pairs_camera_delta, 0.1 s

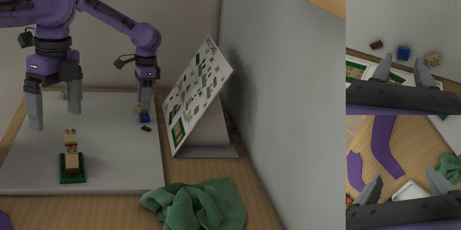R -224 0 1012, -4 93 36, 53 -29 80, 94. L -91 -42 1682, -5 93 36, -24 -36 90, 49. Base. Camera 662, 5 -93 -37

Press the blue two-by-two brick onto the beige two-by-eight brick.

R: position x=+0 y=+0 z=+0 | L: position x=+0 y=+7 z=+2 rotation rx=+0.1 ry=+0.3 rz=-0.1 | base forward=+0 left=+0 turn_left=+0.0
